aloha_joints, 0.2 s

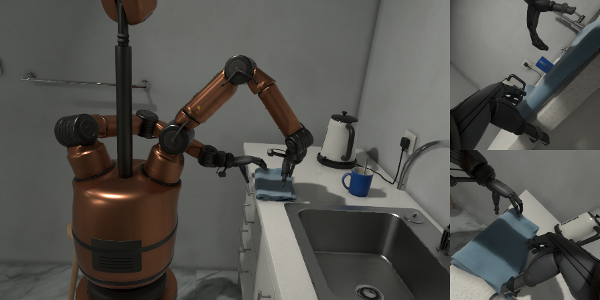R joints 99 13 -12 107 -129 -65 51, 9 -569 987, 1 10 -100, 98 -21 -1, 78, tips 12 -6 104, 17 84 105, 3 85 105, -11 85 102. L joints -28 106 57 87 -7 -34 -79, 176 -493 925, 6 -66 -75, -6 75 -66, 78, tips 12 6 105, 18 -84 105, 4 -84 105, -10 -85 102. Torso joints 133. Camera -1311 -255 1590, 93 -6 -35, -4 -100 7
[-0.496, 1.845, 0.990, 1.516, -0.129, -0.593, -1.386, 0.97, 0.012, 0.006, 0.105, 0.018, -0.084, 0.105, 0.004, -0.084, 0.105, -0.010, -0.085, 0.102, 1.727, 0.231, -0.216, 1.867, -2.247, -1.130, 0.899, 0.97, 0.012, -0.006, 0.104, 0.017, 0.084, 0.105, 0.003, 0.085, 0.105, -0.011, 0.085, 0.102, 0.133]

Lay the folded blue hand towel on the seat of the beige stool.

[-0.497, 1.845, 0.990, 1.515, -0.128, -0.593, -1.387, 0.97, 0.012, 0.006, 0.105, 0.018, -0.084, 0.105, 0.004, -0.085, 0.105, -0.010, -0.085, 0.102, 1.727, 0.205, -0.202, 1.923, -2.245, -1.111, 0.712, 0.97, 0.012, -0.006, 0.104, 0.017, 0.085, 0.105, 0.003, 0.085, 0.105, -0.010, 0.085, 0.102, 0.133]
